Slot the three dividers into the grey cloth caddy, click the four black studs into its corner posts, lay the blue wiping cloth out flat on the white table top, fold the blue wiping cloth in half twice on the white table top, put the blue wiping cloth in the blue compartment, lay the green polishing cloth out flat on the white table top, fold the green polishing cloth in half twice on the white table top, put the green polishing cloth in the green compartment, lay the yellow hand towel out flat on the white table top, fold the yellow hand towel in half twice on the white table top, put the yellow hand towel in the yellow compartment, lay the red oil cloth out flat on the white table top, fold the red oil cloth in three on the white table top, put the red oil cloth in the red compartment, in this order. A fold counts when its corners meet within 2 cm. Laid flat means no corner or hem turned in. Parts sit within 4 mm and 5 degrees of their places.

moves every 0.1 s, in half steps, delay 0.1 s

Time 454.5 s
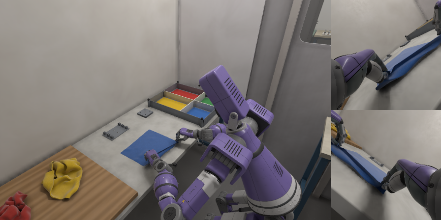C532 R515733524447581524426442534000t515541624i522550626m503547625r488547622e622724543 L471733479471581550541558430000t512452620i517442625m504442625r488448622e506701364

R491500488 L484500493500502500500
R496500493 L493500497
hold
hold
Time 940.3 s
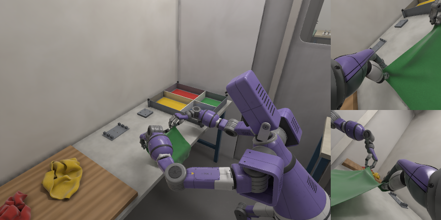C532 R505715537434565462444424468000t515541625i521552626m504551626r487547621e607707522 L468714487497600503561504421000t514456622i521444625m504445624r487449622e508677396

R493498489508506488500 L490500492
R497498497503504493500 L495500495500500498500
hold
hold
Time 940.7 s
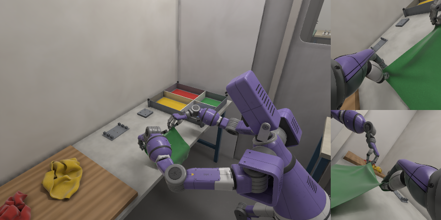C532 R504714535439573468435432466000t515541625i521553626m504551626r487547621e610706524 L466714485498600503561503421000t514456622i521444625m504445624r487449622e508677395

hold
B502501500
B510504500
R498502500 B524509500
B537515499
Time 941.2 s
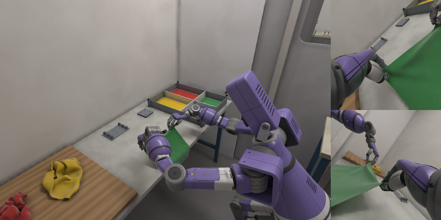C532 R503714535439573469435431467000t515541625i521553626m504551626r487547621e608706525 L465714485498600503561503421000t514456622i521444625m504445624r487449622e506677395

B545519499
B545519500
B539516500
B526510499
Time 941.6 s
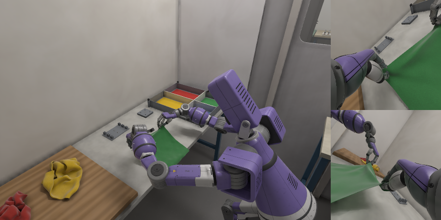C532 R483715540439573468435432467000t515541625i521553626m504551626r487547621e589706529 L445715490499600502561503421000t514456622i521444625m504445624r487449622e488677400

B510504499
hold
L507494496500500502500
hold
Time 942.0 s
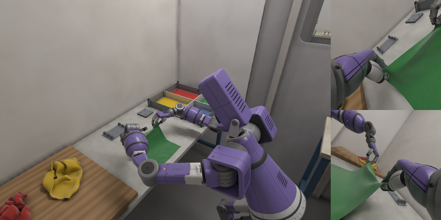C532 R476715542439573469435432467000t515541625i521553626m504551626r487547621e582706531 L438714492499600502561503421000t514456622i521444625m504445624r487449622e480677402

L496504501
hold
hold
R497506503 L497506503
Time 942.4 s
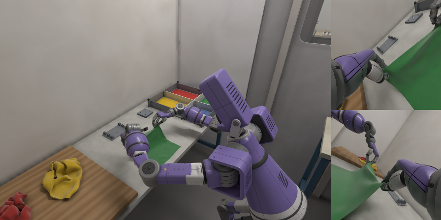C532 R477715542439573469435431467000t515541625i521553626m504551626r487547621e582706531 L439714492498600502561503421000t514456622i521444625m504445624r487449622e481677402

R493516506502504498500 L489516507
R486524509501506496500 L486526509498500498500
R480530513503506495500 L485530514
R481532515503506495500 L483532514498500498500
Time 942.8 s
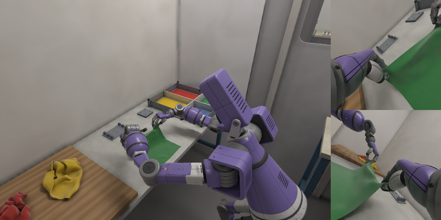C532 R475718543439574470433433468000t515541625i521553626m504551627r487547621e581706530 L437718493499600502561502421000t514456622i521444625m504445624r487449622e481678404

R483534516503506495500 L483532514498500498500
R485532514503506495500 L484528512
R486526511502506498500 L488526511
R488522509 L490522508500500500500
